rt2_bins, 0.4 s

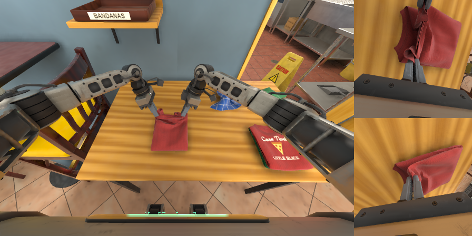R 491 -31 75, -18 34 -92, -98 -3 18, 4. L 491 103 74, -18 -34 -92, -98 4 18, 4. Base. Head 0 52. Camera 115 0 516, 62 0 -79, 0 -100 0

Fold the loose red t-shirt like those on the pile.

0 134 128 111 128 127 126 255 135 128 111 128 127 128 241 128 128 128 128 128
